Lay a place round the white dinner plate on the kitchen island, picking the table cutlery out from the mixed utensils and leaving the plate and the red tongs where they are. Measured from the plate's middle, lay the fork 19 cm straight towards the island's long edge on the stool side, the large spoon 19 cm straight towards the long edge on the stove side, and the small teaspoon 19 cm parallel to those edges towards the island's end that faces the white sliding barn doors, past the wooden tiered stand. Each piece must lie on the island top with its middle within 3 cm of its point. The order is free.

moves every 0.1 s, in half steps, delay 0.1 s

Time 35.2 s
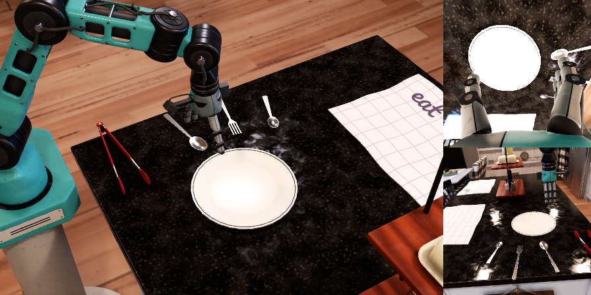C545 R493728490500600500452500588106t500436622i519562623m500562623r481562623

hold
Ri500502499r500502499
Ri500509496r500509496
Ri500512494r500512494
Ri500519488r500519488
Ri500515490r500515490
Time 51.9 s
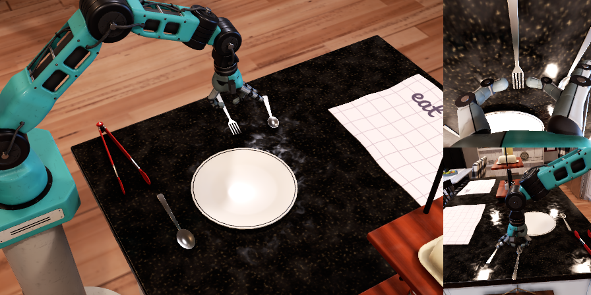C545 R506764553505600501595495532023t500480607i519583611m500518609r481586608

hold
hold
R500522502
R501542504500502500500
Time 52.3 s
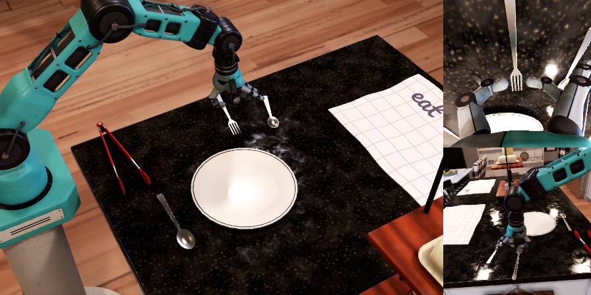C545 R506765554506600501595494532023t500480607i519583611m500518609r481586608

R499552506
R499548504
R498540502
R498528500
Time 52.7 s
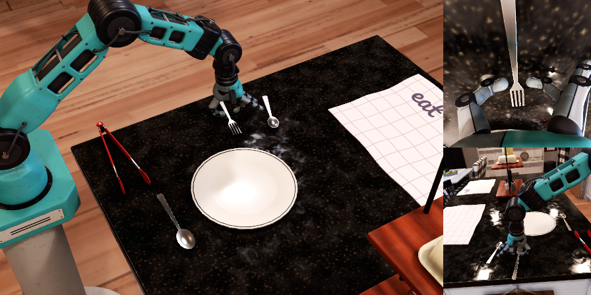C545 R506775555505600501595495531023t500480607i519583611m500518609r481586608

R498516498
hold
R502506500t500499502
hold
Rt500500502m500499500
Rt500503502m500496501
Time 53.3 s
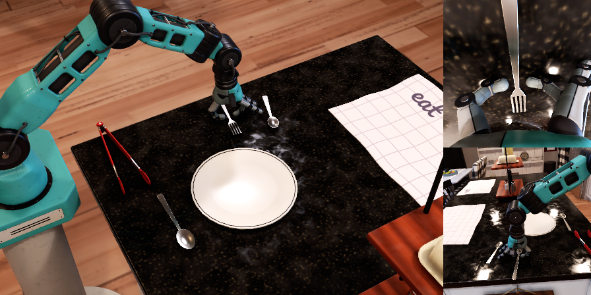C545 R506777555505600501595495531022t500481606i519583611m500518609r481586608

hold
Rt500503502m500495501
Rt500503501m500495500
R500498500m500495500
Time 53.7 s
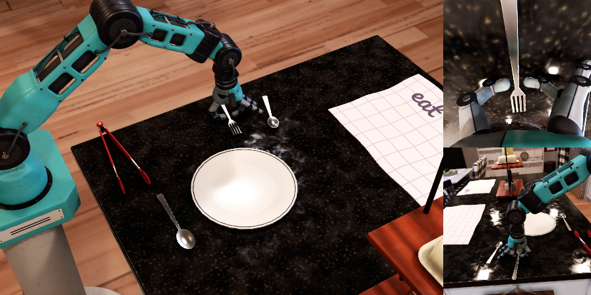C545 R506777554505600501595495531015t500483607i519583611m500513609r481586608

R500488500t500503501m500495500
R500480500t500503501m500495500
R502476500t500504500m500495500
R500474500t500504500m500495500
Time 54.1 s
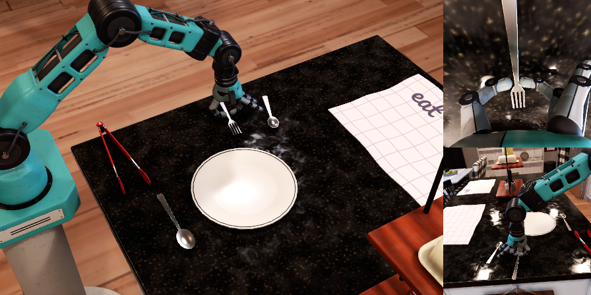C545 R506774555505600501595495531006t500486608i519583611m500508609r481586608

R500470500t500504500m500495500
R500464500t500504500
R500466500t500505500
R500478500t500505500
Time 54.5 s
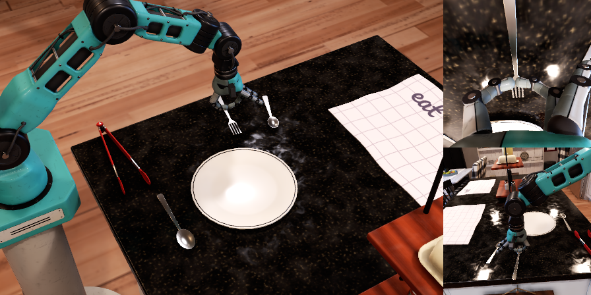C545 R506767554505600501595494531000t500491608i519584611m500504609r481586608

Rt500505500
Rt500501499i500502498m500497499
R500500500t500503497i500501500m500494496r500498502
Rm500493496r500496503
R500494500t500499498m500499497r500497502
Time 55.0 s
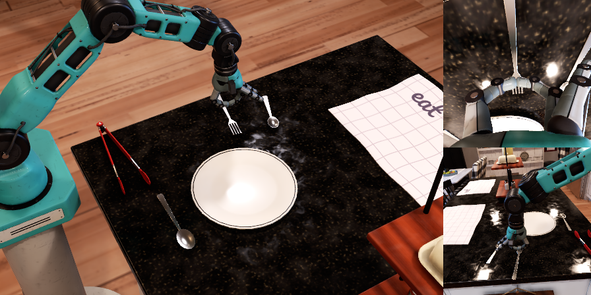C545 R506766554505600501595495531000t500493608i519583611m500503610r481586609

R500488500t500493500i500502498m500508500r500500499
R500490500t500489500i500503498m500514500r500503497
Rt500489501m500514501
Rm500509500r500501499
